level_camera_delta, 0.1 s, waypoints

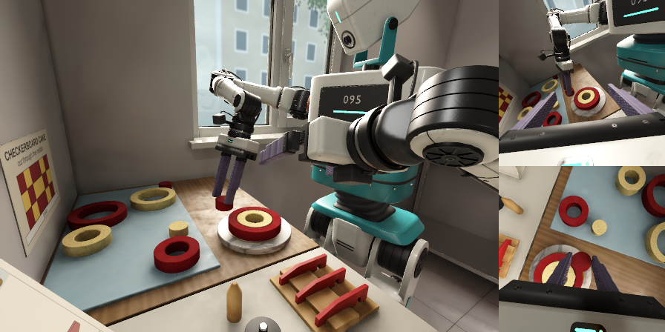R -67 250 590, -24 95 -20, -64 0 77, 49. L 95 106 413, -27 38 88, 96 19 21, 128. Base. Camera 1209, 1 26 96, 100 -2 0

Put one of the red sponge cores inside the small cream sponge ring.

R529501499500505499497 L500500500 B501501500
